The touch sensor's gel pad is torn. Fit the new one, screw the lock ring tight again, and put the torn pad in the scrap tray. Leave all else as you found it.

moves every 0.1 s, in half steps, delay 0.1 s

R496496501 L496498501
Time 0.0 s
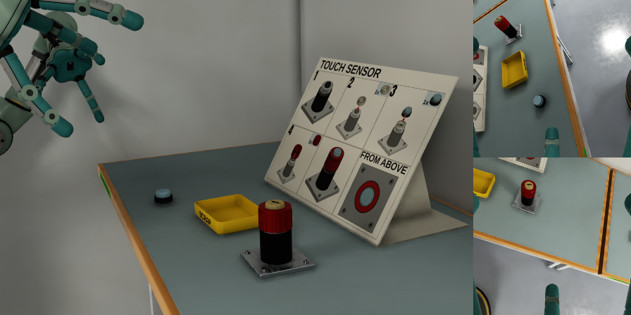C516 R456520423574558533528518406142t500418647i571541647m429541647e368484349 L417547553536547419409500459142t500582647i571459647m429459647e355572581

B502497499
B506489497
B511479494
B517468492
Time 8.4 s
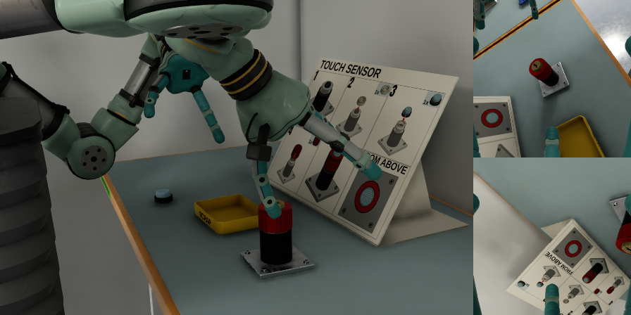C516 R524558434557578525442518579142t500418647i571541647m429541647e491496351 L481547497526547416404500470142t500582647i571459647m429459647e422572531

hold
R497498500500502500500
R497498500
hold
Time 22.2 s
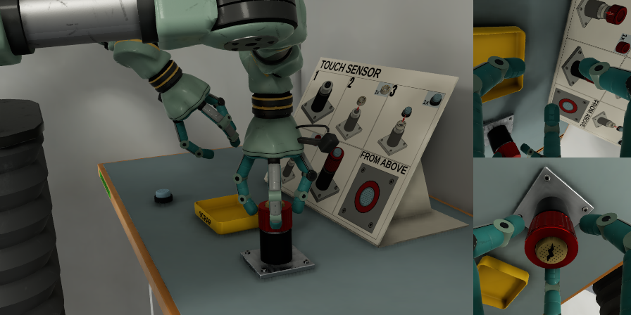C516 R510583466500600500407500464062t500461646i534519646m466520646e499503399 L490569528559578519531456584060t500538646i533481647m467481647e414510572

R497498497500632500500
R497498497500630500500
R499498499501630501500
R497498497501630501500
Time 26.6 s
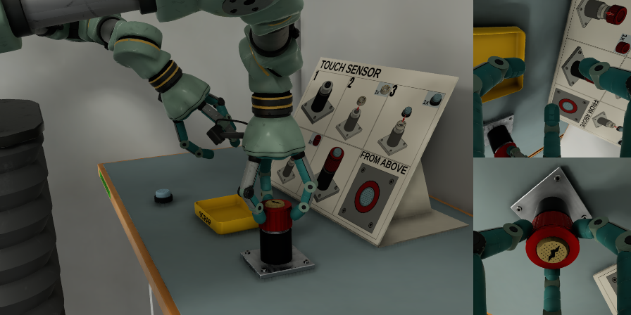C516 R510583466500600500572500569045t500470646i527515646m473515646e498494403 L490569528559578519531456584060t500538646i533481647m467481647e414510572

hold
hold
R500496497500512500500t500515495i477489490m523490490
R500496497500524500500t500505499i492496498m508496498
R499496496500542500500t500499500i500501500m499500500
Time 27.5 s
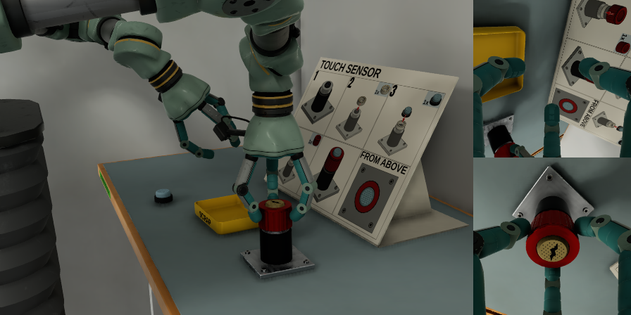C516 R510582466499600500590500543050t500467646i529516646m472517646e498494402 L490569528559578519531456584060t500538646i533481647m467481647e414510572

R497498497500634500500
R497496497500634500500i503502500m497502500
R500496497500634500500
R500498497500634500500
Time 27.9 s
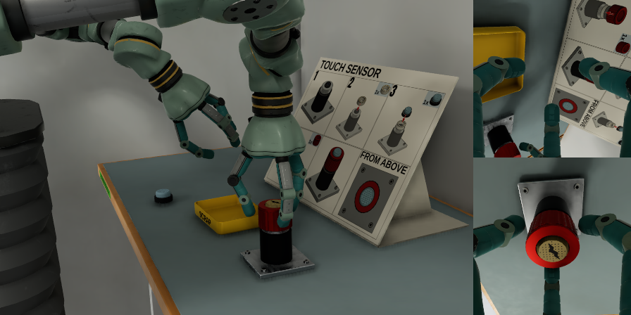C516 R510583466500600500594500465061t500461646i533519647m467519646e498496402 L490569528559578519531456584060t500538646i533481647m467481647e414510572

R497498497500634500500
R497498497500634500500
R497498497500634500500
R499498499500634500500
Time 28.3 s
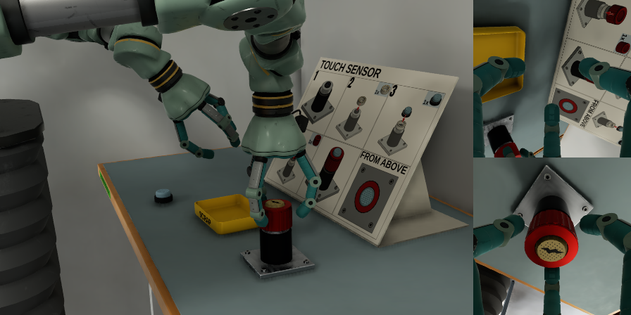C516 R510582466500600500537500407062t500461646i534520647m466519646e499498401 L490569528559578519531456584060t500538646i533481647m467481647e414510572

R497498497500634500500
R497498497500634500500
R497496497500634500500
R499496499500636500500
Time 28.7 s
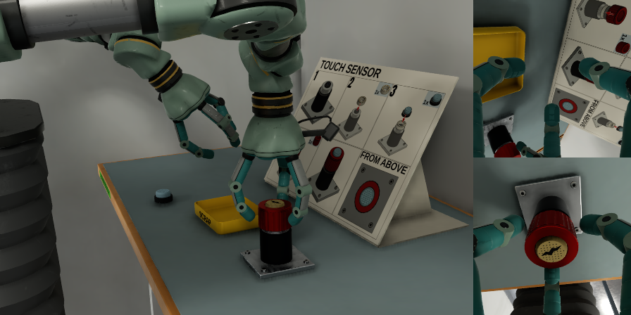C516 R510583466500600500457500410062t500461646i534520647m466519646e499500400 L490569528559578519531456584060t500538646i533481647m467481647e414510572

R499498499500636500500
R497498497500634500500
R497498497500634500500
R497498497500634500500e500516497
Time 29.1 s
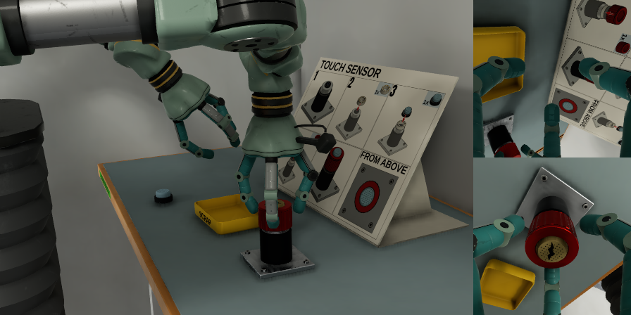C516 R510582466500600500404500472062t500461646i534520647m466519646e499504399 L490569528559578519531456584060t500538646i533481647m467481647e414510572

R497498497501634501500
R499498499500634500500
R499496499500634500500
R499498499499634501500
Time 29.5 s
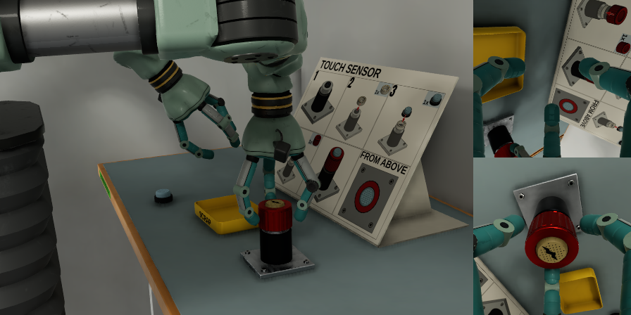C516 R510583466500600501415500552062t500461646i534520647m466519646e500507398 L490569528559578519531456584060t500538646i533481647m467481647e414511572

R497498497501626501500
R499498496500588500500
R499498496500544500500
hold
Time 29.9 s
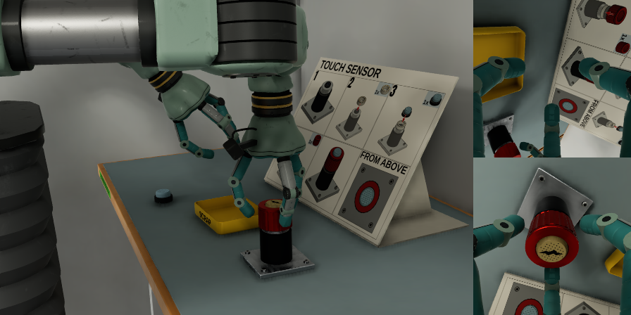C516 R510583466500600500473500596062t500461646i534520647m466519646e500510397 L490569528559578519531456584060t500538646i533481647m467481647e414511572

hold
hold
R499496499500490500500t500508500i493496500m507496500
R499496499500480500500t500502500i497498500m503498500
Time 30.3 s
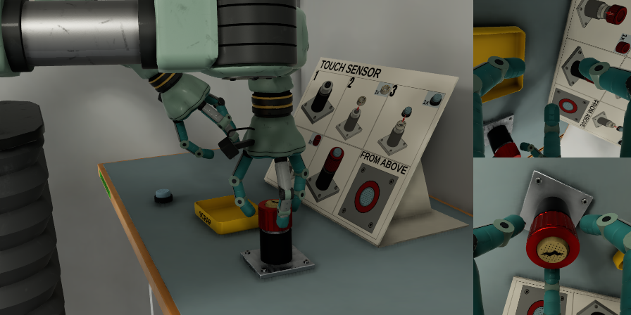C516 R510583466500600500478500598062t500461646i534520647m466519646e500511397 L490569528559578519531456584060t500538646i533481647m467481647e414511572

R499496499500476500500t500510498i487493497m513493497
R497498497500474500500t500504500i496498500m504498500
R497498497501470499500i500500501m499501501
R499498496501458499500t500503500i494496499m506497499
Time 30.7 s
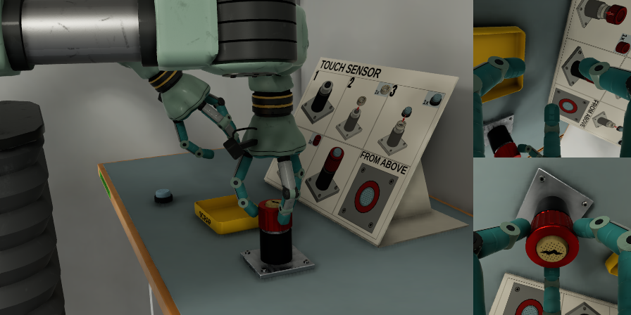C516 R510582466500600500466500594048t500468646i527516646m472516646e500510397 L490569528559578519531456584060t500538646i533481647m467481647e414511572

R499498496500428500500t500512496i482489493m519490493
R499498499500398500500t500521491i472484485m529484485
R499496499500378500500t500521491i472483485m530483484
R499496499501368499500t500521491i473484485m530484484
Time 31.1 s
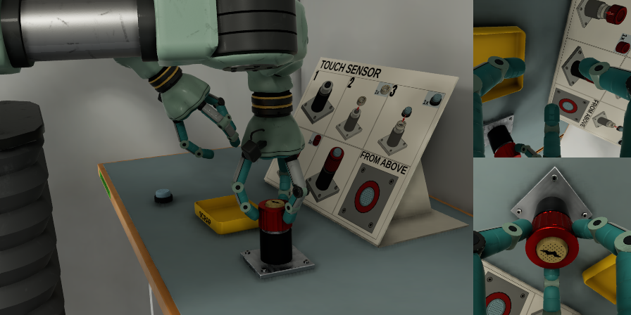C516 R510583466500600500432500573045t500470646i526515646m472515646e500508398 L490569528559578519531456584060t500538646i533481647m467481647e414511572

R499496499501366499500
R499496499500364500500
R499496499500364500500
R497496497500364500500
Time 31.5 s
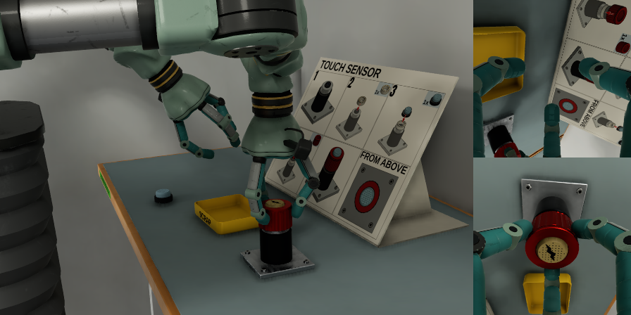C516 R510583466500600500400500501045t500470646i526515646m473516646e499504399 L490569528559578519531456584060t500538646i533481647m467481647e414511572

R497496497501366499500
R497496497501366499500
R497496497500366500500
R497496497500364500500
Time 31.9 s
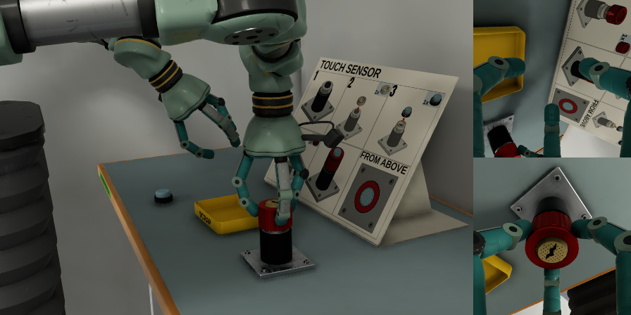C516 R510583466500600500432500426045t500470646i526515646m473515646e499501399 L490569528559578519531456584060t500538646i533481647m467481647e414511572

R497496497500364500500i473486486
R497496497501364499500
R497496497501366499500
R496496496500366500500
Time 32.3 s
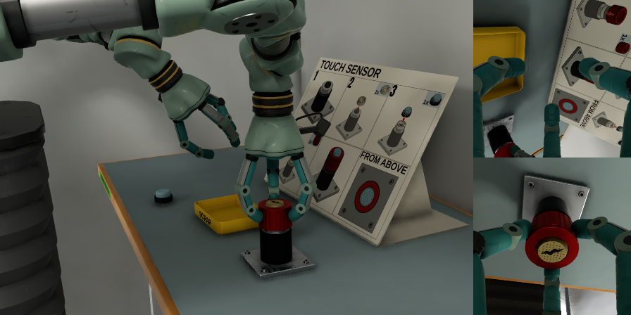C516 R510582466500600500510500400045t500470646i526515646m473515646e499498401 L490569528559578519531456584060t500538646i533481647m467481647e414511572

R496496496500366500500
R497496494500364500500
R499496496500364500500
R499496496500364500500
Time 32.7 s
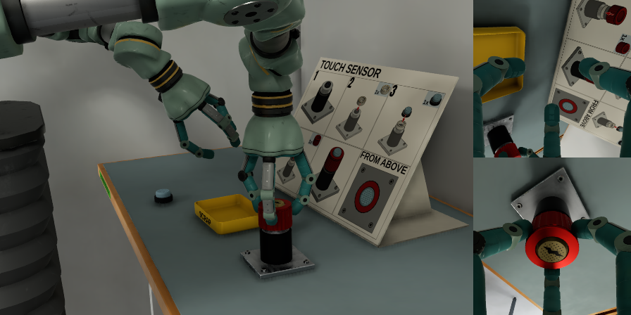C516 R510582466500600500580500440045t500470646i526515646m473515646e498496402 L490569528559578519531456584060t500538646i533481647m467481647e414511572

R499496496500366500500
R499496496501366499500
R499496496501366499500
R499496496500372500500
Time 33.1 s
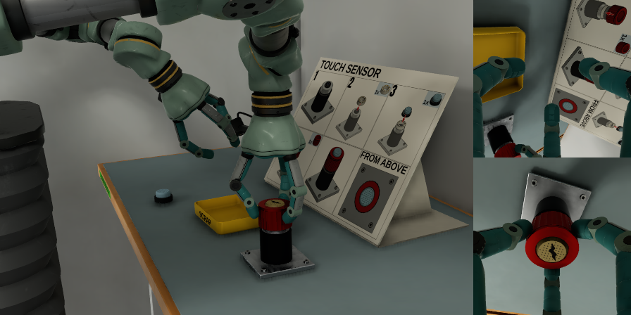C516 R510582466500600500598500519045t500470646i526515646m473515646e498495402 L490569528559578519531456584060t500538646i533481647m467481647e414511572

R499496496500412500500
R499496496500456500500
hold
hold
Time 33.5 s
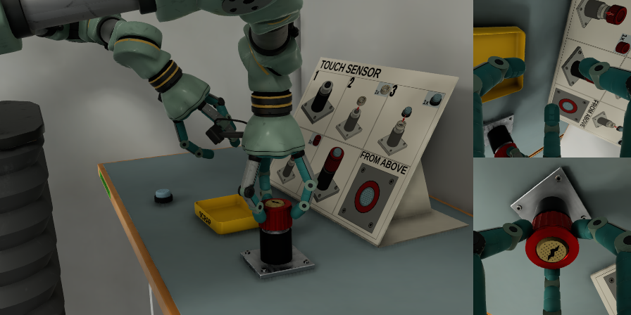C516 R510582466500600500571500571045t500470646i526515646m473516646e498494403 L490569528559578519531456584060t500538646i533481647m467481647e414511572

hold
R500496497500512500500t500516494i479490491m522487490
R500496497500524500500t500505499i492496498m508495498
R500496497500542500500t500499500i500501500m499500500
